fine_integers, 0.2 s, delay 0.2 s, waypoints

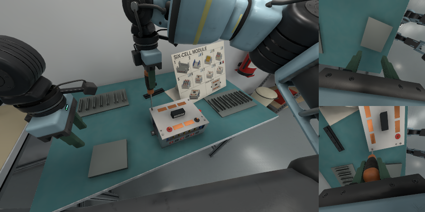R 520 -30 249, 0 -2 -100, -97 -23 1, 29. L 371 195 192, -1 0 -100, -98 -21 1, 52. Base. Head -9 47. Camera 185 -12 476, 67 -10 -73, -15 -99 0
51981,-2996,24894,24517,-19297,204,2890,37063,19468,19196,24371,-19741,-152,5234,0,0,0,-1514,8209

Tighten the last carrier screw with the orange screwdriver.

51757,-2845,24390,13166,-28240,233,0,37102,19460,19290,24375,-19747,-135,5234,-44,56,7,-1514,8206
